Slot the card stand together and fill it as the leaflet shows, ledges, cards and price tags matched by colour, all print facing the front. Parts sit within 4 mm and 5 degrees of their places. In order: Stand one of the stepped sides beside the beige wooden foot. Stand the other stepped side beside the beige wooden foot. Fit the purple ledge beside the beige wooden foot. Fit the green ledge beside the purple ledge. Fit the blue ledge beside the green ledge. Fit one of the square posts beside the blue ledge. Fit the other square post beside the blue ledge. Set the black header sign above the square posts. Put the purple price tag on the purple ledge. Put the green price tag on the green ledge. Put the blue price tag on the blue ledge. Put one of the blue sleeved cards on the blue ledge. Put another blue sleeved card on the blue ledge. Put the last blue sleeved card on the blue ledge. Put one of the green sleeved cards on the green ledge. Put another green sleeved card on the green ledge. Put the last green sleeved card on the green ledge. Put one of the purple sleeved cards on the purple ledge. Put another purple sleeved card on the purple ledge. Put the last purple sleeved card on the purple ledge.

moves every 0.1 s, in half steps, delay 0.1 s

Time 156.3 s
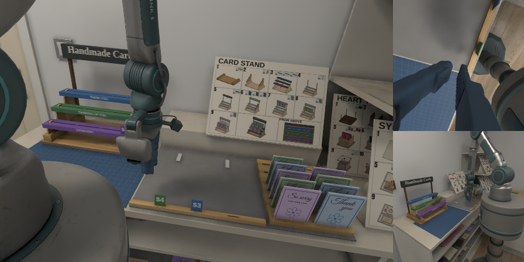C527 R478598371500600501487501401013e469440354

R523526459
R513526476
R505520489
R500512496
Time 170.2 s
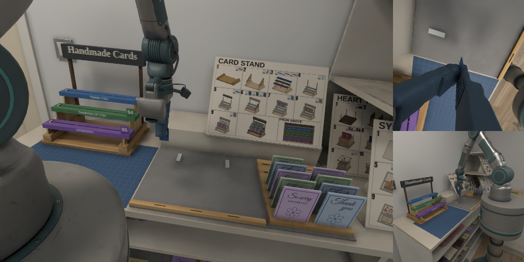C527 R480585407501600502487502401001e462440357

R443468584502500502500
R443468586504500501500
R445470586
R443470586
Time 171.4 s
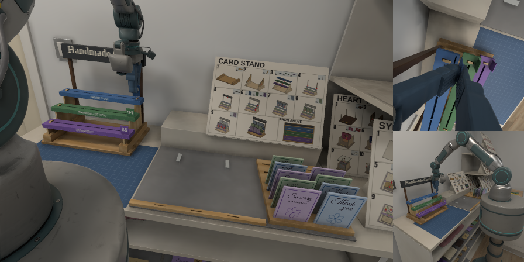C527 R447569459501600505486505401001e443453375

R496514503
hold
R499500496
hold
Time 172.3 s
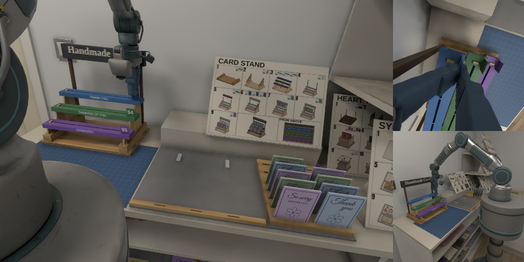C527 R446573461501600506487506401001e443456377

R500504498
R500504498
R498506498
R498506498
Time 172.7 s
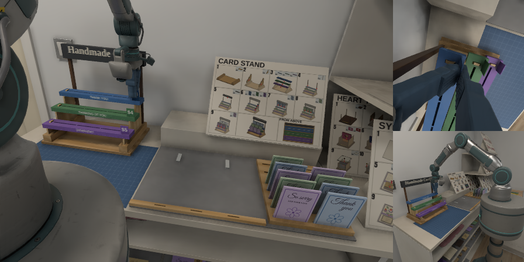C527 R446575461501600506487506401001e443457378

R498508498
R500508498
R500508498
hold
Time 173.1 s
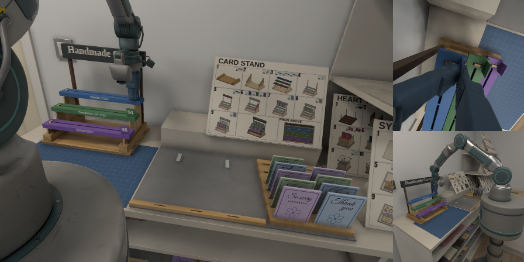C527 R446578462501600506486506401001e443459379

R499498496
hold
hold
R497498496
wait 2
R500498498500500500514
R500498498500500500503
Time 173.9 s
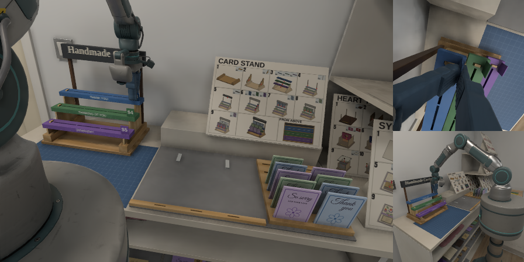C527 R446578462501600506486506401001e443459379

R497498496
R497496496
R499494494
R499488494
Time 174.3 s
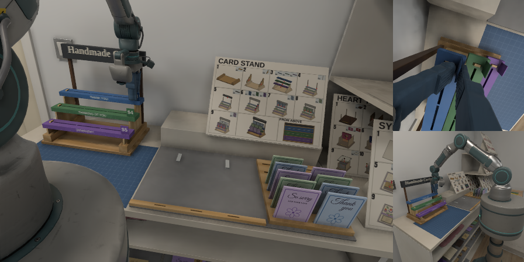C527 R446578461501600506486506401008e443459379

R497478494
R497462496
R499450496500500500503
R513452488500508500500
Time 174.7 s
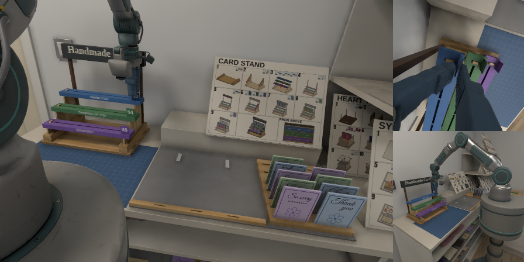C527 R446572461501600506487506401008e442456377

R529462478500516500500
R551478463500524502500
R566490454500532502500
R570498451499536502500
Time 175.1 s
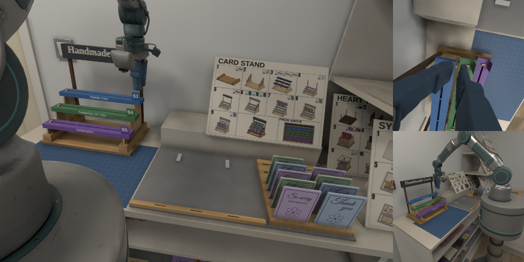C527 R452566457501600506476506403011e446450372

R565500456499538503500
R562504460501538502500
R559506462500536500500
R558506464498536501500
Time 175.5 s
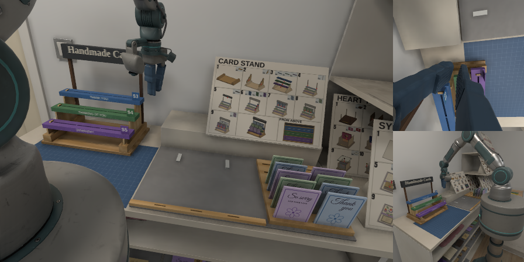C527 R469567446501600506446506416011e453446367

R555502467499538503500
R552500466501538502500
R551500464500538500500
R548502463500536500500
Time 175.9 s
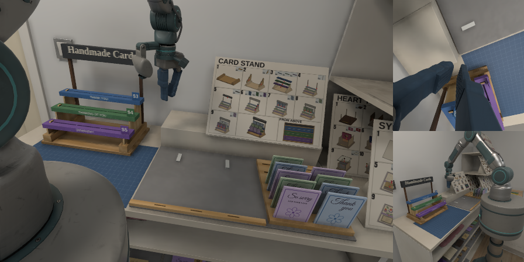C527 R481568439500600506425504435011e459445364

R546502465500536500500
R547502467499538502500
R547502468501538503500
R545504469501536503500
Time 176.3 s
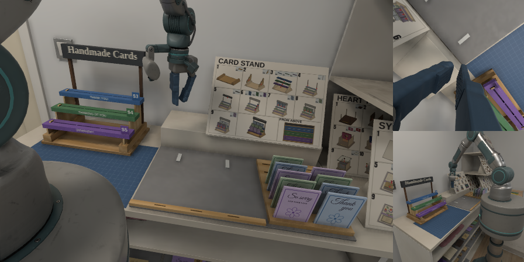C527 R492569433501600506409503459011e464444361

R543504470500536500500
R541502472500538500500
R541502469500538502500
R542502469500536502500
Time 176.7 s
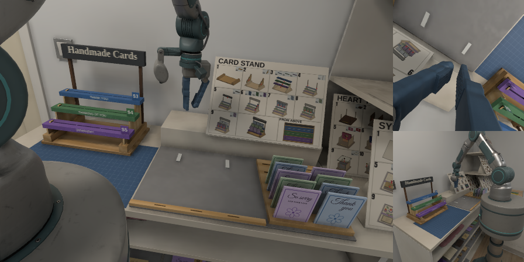C527 R501570427501600506402502482011e469443358

R543502470500536502500
R543502469500538502500
R543502470500538500500
R543504471500536500500
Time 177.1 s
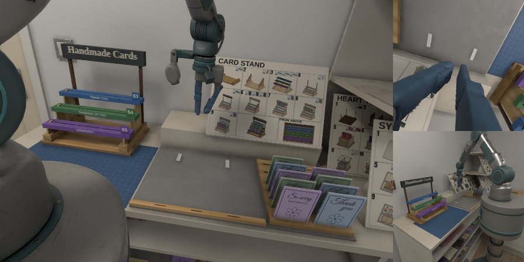C527 R512572420500600505401500515011e474444356

R543504470500536502500
R543502468500538502500
R544502468501538502500
R544504471500538500500
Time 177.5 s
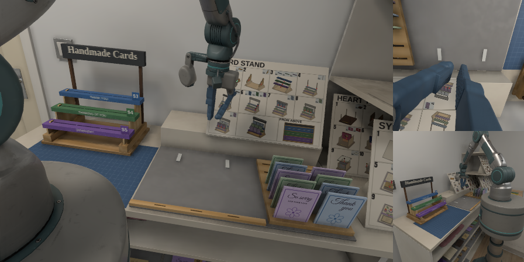C527 R522573414500600505409498542011e479444353

R545504470500536500500
R545502470501536502500
R544500469501538502500
R546500468500538500500
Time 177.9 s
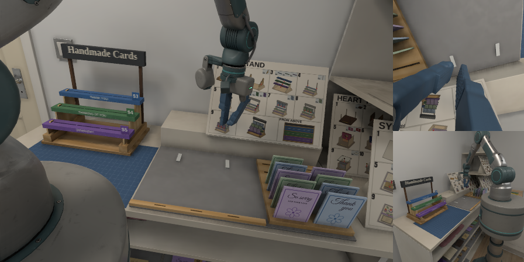C527 R532574408500600506425497566011e485446351

R546502467500536500500
R549504466501536501500
R551506464500538503500
R551504464499538502500
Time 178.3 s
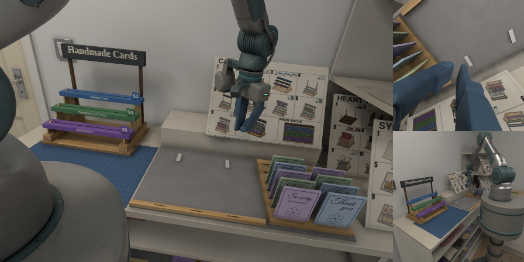C527 R543575401501600506447495584011e490447348

R549502466500536500500
R553502463500536500500
R559502461502538501500
R564504458501538503500
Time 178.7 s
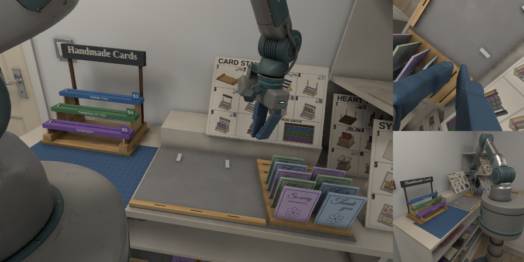C527 R555577394501600505473495596011e497450345

R568506455500536502500
R568512456500534500500
R562514460500532500500
R551520468500526500500
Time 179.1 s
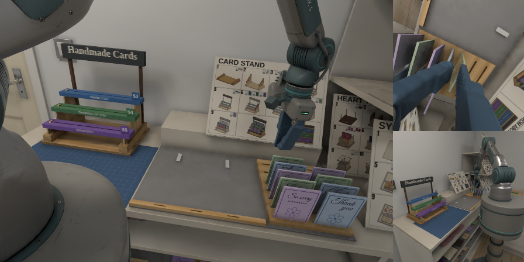C527 R570579385500600506500494600011e505455341

R537526475500518500500
R519524487500510498500
R506518495500504498500
R498508498
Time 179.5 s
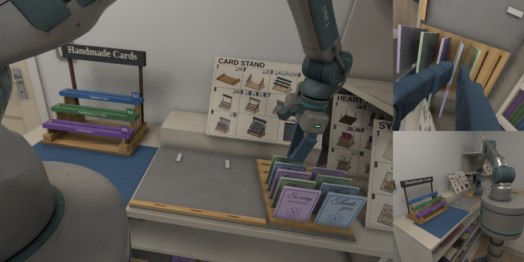C527 R577585381501600505512495599011e511461339

hold
hold
hold
hold
R498508496
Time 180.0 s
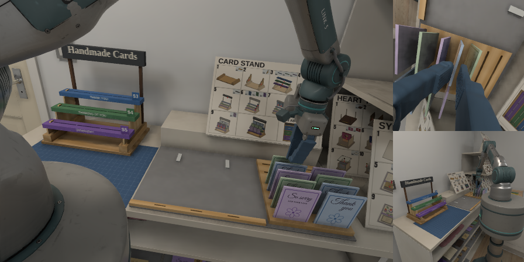C527 R577586381501600505512495599011e512461340

R498520496
R498530498
R498532498
R498528496
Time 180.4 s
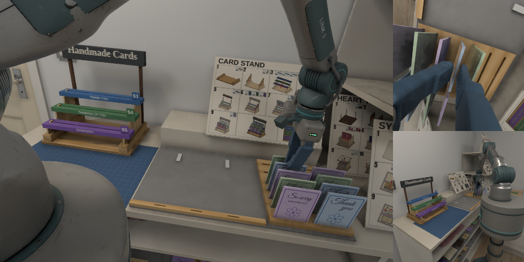C527 R577591381501600505512495599011e513464340

R497520494
R499508494
hold
hold
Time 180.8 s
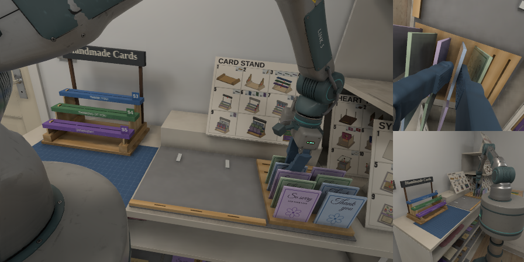C527 R577595381501600505512495599011e515467341

R498498498500502500489
hold
R498496498
hold
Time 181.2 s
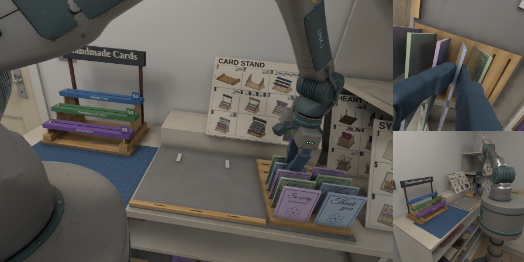C527 R577595381501600505513495599004e515467341

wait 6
R498496496
hold
hold
R498486496
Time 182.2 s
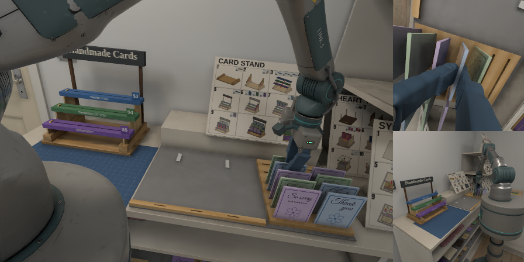C527 R577595381501600506513494599003e515466341

R497472494
R497456494
R494446497
R476446503
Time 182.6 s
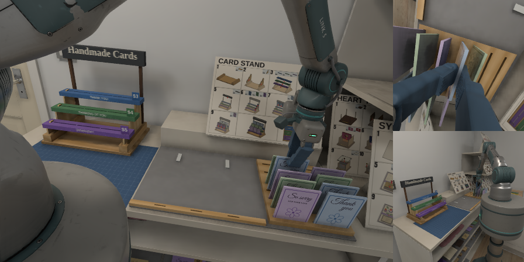C527 R576588380501600505513495599003e513463340

R455452508
R425460516
R404466523
R394474526
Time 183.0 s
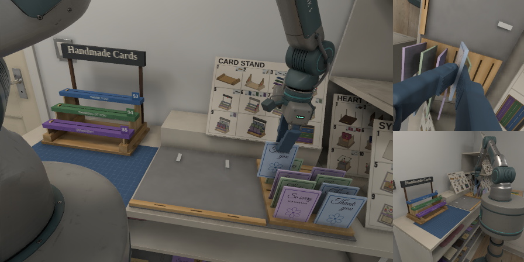C527 R564579383502600505513495599003e505454339

R393478526
R392480524
R394478524498500502500
R393476526
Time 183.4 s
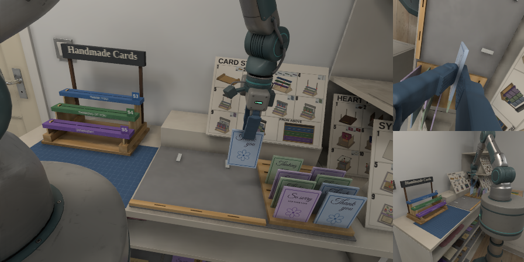C527 R541575389502600505513495599003e491444341

R391474527
R391474527
R393476528
R393480530
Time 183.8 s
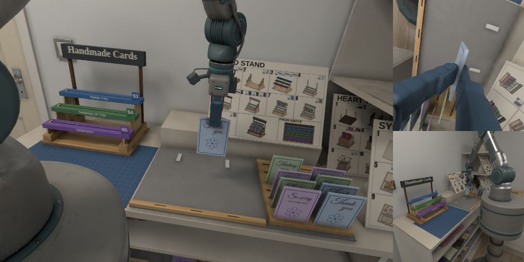C527 R520570395502600504513496599003e477436342

R393482532498500502500
R396482536
R398480540
R401478543
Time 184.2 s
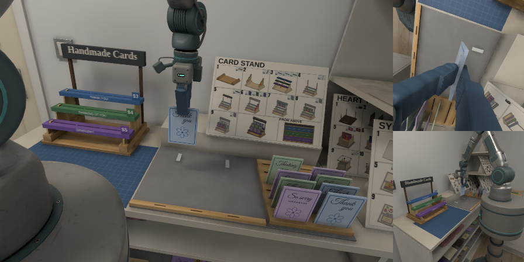C527 R495566404502600503513497599003e465433343

R401476547500500502500
R402478549
R402480550
R400478552500500502500
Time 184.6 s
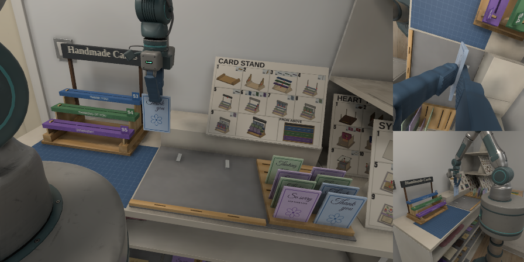C527 R474562414502600503513497599003e455431346

R401478556
R403480559
R407480561500500502500
R409480561498500502500
